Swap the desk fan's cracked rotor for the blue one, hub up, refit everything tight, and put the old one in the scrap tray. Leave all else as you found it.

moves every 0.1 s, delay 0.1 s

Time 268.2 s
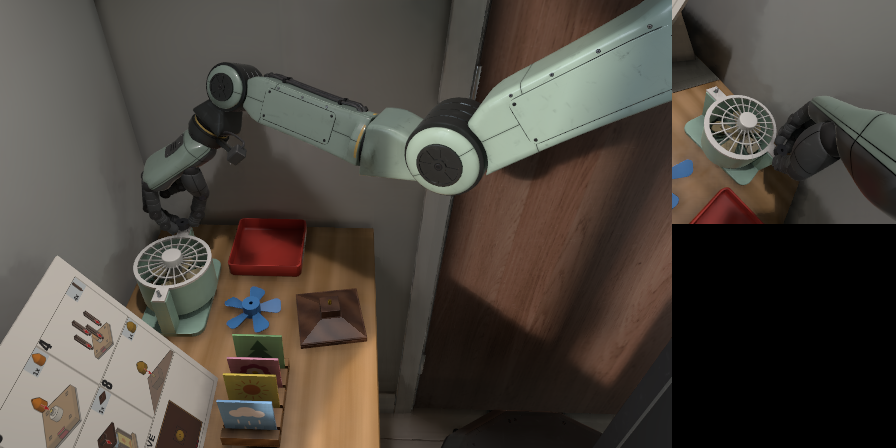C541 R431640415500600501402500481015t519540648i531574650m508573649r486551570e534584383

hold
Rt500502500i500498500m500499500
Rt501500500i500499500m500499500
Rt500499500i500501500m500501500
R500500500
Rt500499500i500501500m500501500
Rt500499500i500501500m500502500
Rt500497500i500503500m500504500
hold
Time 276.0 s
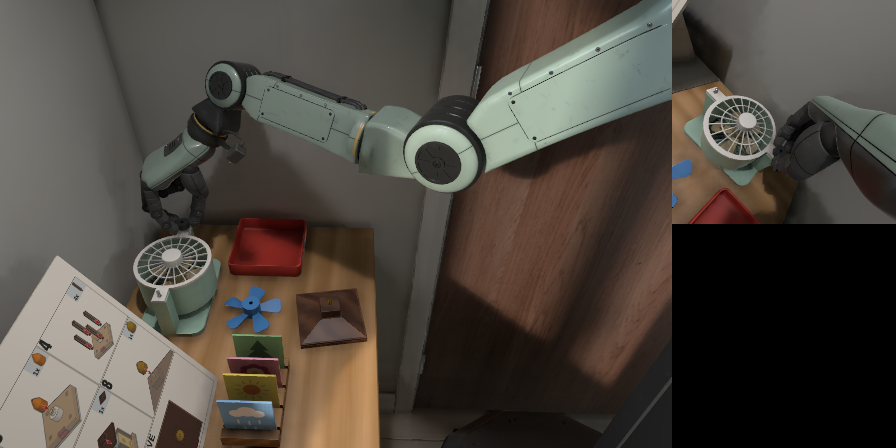C541 R430640415500600501402500480015t520537649i531572651m508572649r486550572e534583383

Rt499503499i499497499
Rt500501500i500499500m500499500r500500501
Rt500499500i500501500m500500499
Rm500501500
R500501500t500499500i500501500
Rt500498500m500501500
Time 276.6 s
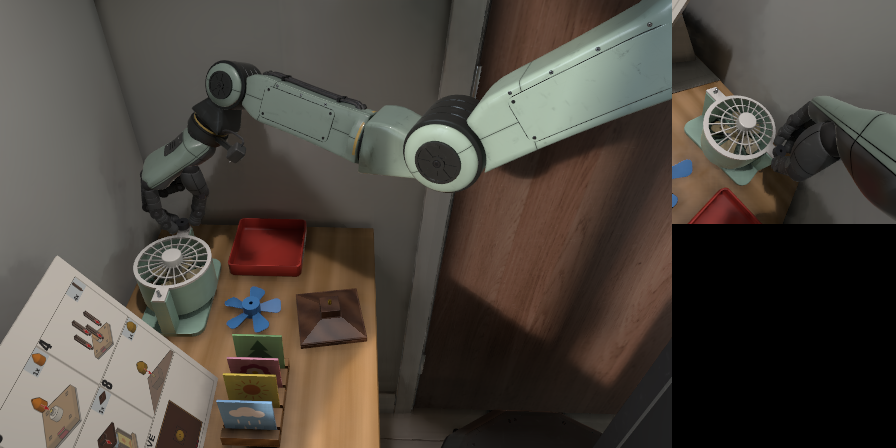C541 R430640415500600500402500480018t520537649i531574651m508573650r486550572e534583383

Rt500496500i500503500m500503500
Ri500505500m500504500
Rm500504500
Rt501500500i499503499r500499504
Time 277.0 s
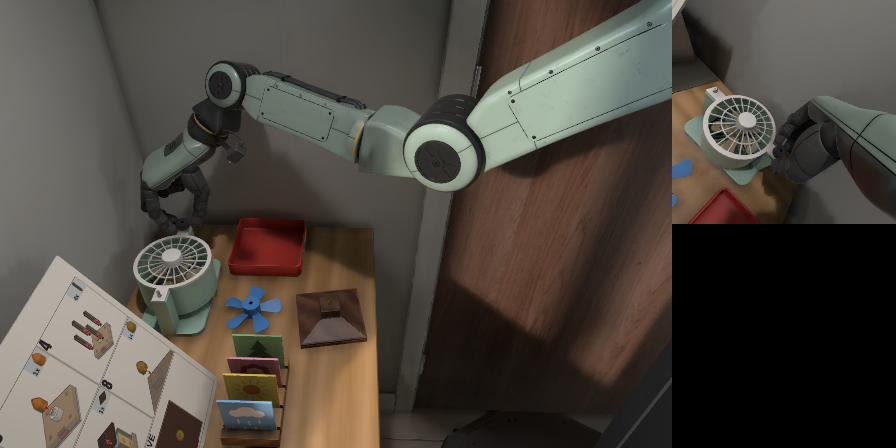C541 R430640415500600500402500480025t520533649i531578651m508576650r486550572e533583383

Rt500501500r500498505
Ri500500499m500501500r500499506
Rr500499504
hold
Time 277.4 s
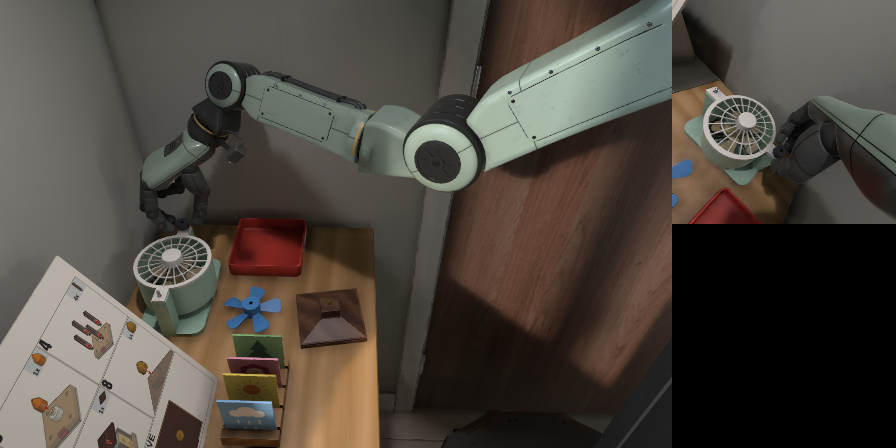C541 R430640415500600500402500480026t520534649i531579650m509578650r486549578e533583383

hold
R500500500500507500500
R501500500500515500500
R501500499500521500500
